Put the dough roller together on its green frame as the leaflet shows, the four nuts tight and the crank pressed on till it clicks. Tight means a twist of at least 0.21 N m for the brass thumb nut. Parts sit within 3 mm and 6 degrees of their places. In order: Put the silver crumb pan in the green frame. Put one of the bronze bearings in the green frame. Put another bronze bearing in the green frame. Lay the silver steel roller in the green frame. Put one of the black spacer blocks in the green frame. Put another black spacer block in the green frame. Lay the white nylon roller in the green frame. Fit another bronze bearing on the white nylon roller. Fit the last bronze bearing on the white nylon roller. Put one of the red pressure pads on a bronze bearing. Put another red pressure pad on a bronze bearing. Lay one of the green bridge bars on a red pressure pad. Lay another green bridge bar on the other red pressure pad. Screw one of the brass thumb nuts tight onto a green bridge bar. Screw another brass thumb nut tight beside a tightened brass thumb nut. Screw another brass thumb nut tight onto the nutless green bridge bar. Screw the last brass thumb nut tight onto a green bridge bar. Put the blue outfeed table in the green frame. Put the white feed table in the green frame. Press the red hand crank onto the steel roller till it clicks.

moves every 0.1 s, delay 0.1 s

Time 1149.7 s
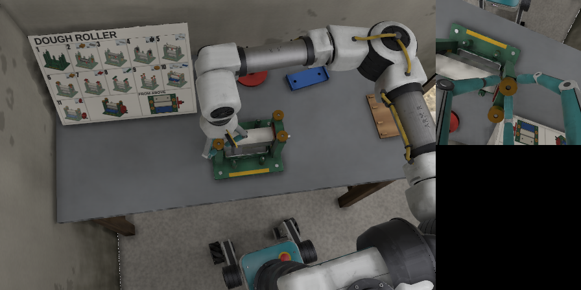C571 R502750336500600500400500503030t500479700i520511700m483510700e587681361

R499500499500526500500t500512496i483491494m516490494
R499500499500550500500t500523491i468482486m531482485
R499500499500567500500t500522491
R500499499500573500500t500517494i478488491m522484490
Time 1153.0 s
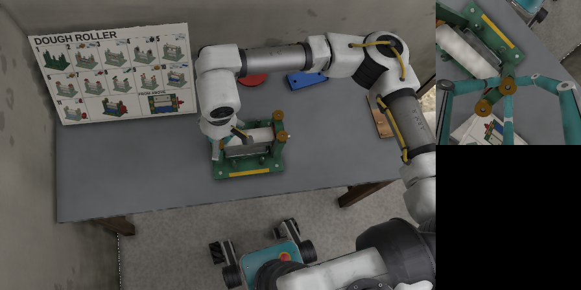C571 R502751336500600500408500462022t500482698i515509698m485509699e587689360

R501499499t500501500i500500501m500500501
R501499499501485499500t500499500i501500500m499500500
R500499499501461499500t500498500i501501500m499500500
R500500499500440499500t500498500i501500499m499500499
R499500499500429500500t500497500i501500499m499501499
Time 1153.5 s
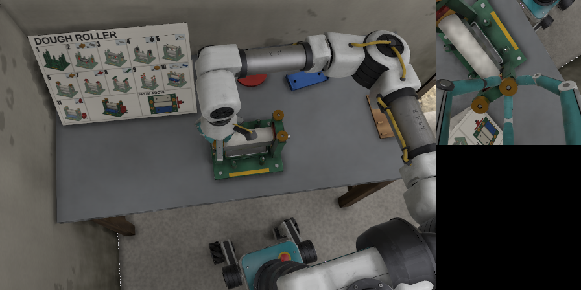C571 R502751336501600500427501432028t500480698i517511699m482510699e587688360

R499500499499425500500i502501500
R499499498500424500500t500500499
R499499499500424500500t500501500m499501500
R499499498500424500500t500499501i502501501m497501501
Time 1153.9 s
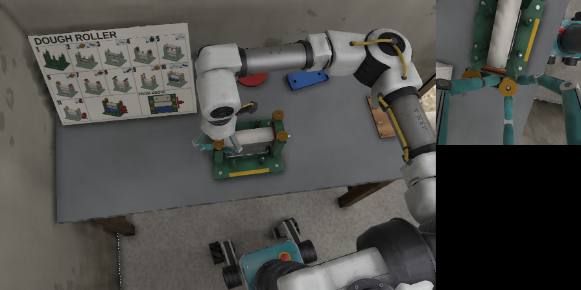C571 R503751336500600500507500400031t500479698i519511699m481511699e587686361

R499499498500424500500t500497501i502501500
R499499498500424500500t500497501i502501500m498501500
R499499498500424500500i502500500m499501500
R499499499500425500500
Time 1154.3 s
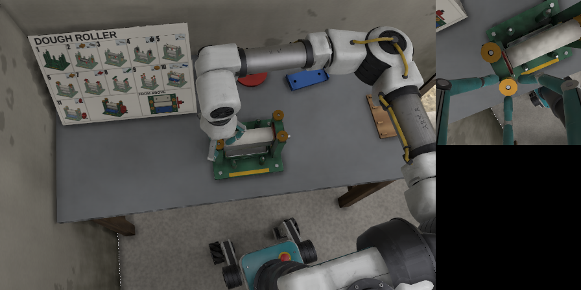C571 R502751336500600500583500444036t500475699i521512699m479512699e587685361

R499499499500425500500
R499499499500424500500t500499500i501501500
R499499499500424500500
R499499499500424500500
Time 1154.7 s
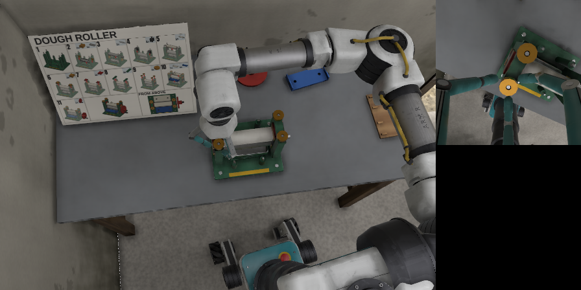C571 R502751336500600500596500530038t500475699i522513699m479512699e587683361

R499499499500424500500
R499499499500424500500
R500499499500424500500
R500499499500424499500
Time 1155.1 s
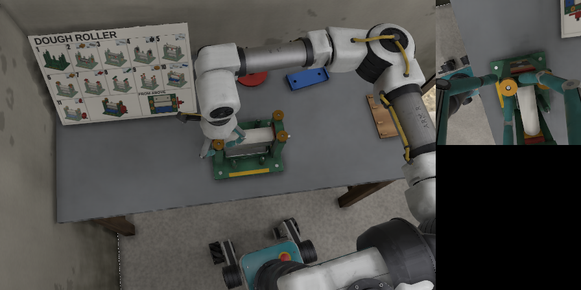C571 R502751336500600500536500593038t500474699i522513699m479512699e587682361

R500499499500424499500
R499499499500424500500
R499499499500424500500
R499499499500424500500
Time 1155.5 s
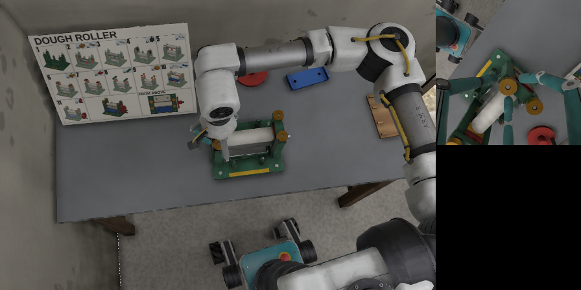C571 R502751336500600500440500580038t500474699i522513699m479512699e587682361

R499499499500438499500
R499499499500462499500
hold
R499499498500495500500
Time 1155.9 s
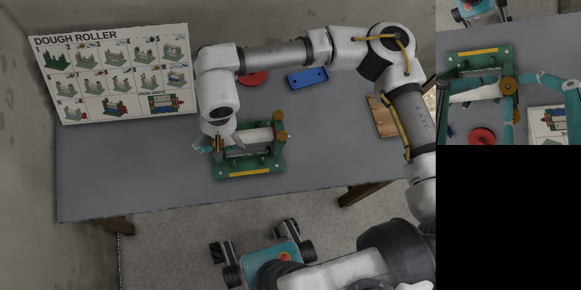C571 R502751336501600500412500547038t500474699i522513699m478512699e587681361

hold
hold
R500499499500501500500t500502500i498499500m502499500
Rt500508500i493496500m504498500
R500499498500502500500t500504500i496498500
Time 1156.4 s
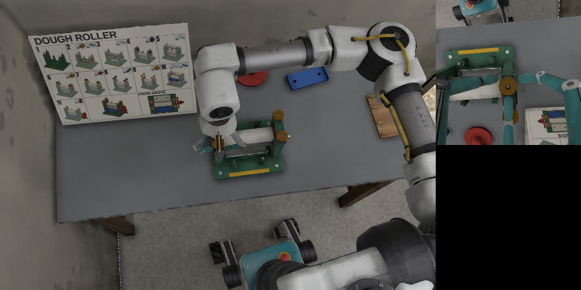C571 R502751336500600500411500546036t500476699i521512699m479512699e587681361

R500498498500506500500t500504500i496498500m504498500
R499498498500526500500t500499500i497498500m504498500
R500499498500549500500t500507498i491495497m508495497
R500500498500567500500t500520493i476486490m524486490
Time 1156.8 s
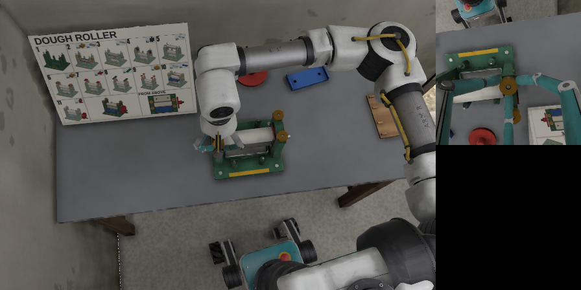C571 R502750336500600500420500561027t500480699i517510699m483511700e587681361

R500500498500574500500t500524491i471484487m529482486
R500500498501575500500i471484486m529482486
R499500498501576500500t500524491i467482484m531480485
R499500498501576500500t500526490i464480482m534479483
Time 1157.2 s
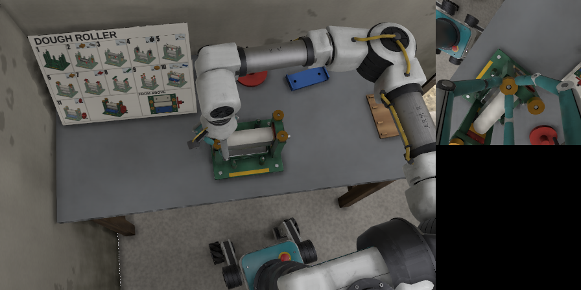C571 R502751336500600500494500600023t500483698i516509699m485510698e587682361

R499500499500576500500t500528489i462479480m536478481
R500500499500576500500
R500500499500576500500t500527489
R500499499501576500500
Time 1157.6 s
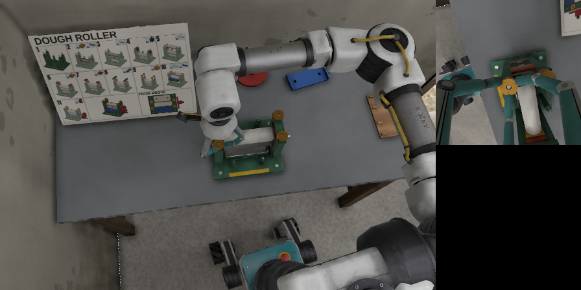C571 R503751336500600500574500567022t500483698i516509699m486509698e587683361

R499499499501573500500i462480481m535480482
R499499499501560500500
R500499499500546500500
R500499499500535500500t500528489i461480480
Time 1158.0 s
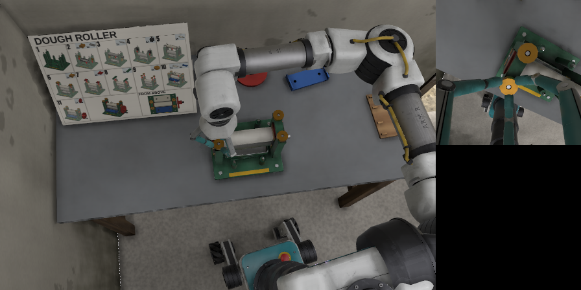C571 R502751336500600501600500493022t500483698i516509699m486510698e587684361

R501499499500530500500
R500499499500528500500
R500499499500528500500
R500499499500528500500
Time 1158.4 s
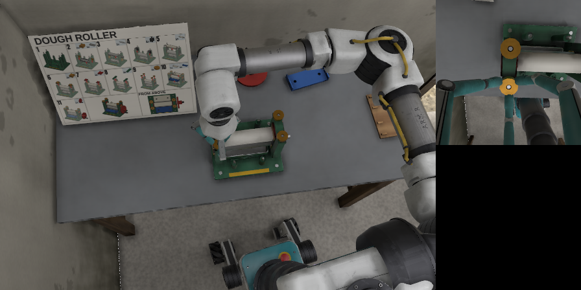C571 R502751336500600500591500458022t500483698i516509699m486510698e587684361

R500499499500528500500
R500499499501529500500i461481481
R501499499501529500500
R501499499500529500500t500527489i460483480m533477482
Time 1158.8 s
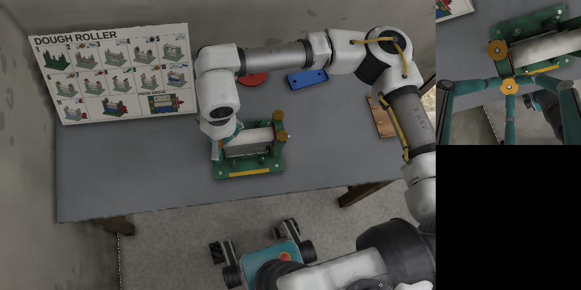C571 R502751336500600500572500430022t500483698i517507699m487511698e587685361

R501499499500527500500
R501499499500522500500i458486480m530476483
R500499498500516500500t500527490i458488481m531473482
R499499497500512499500t500524491i461492483m527473484
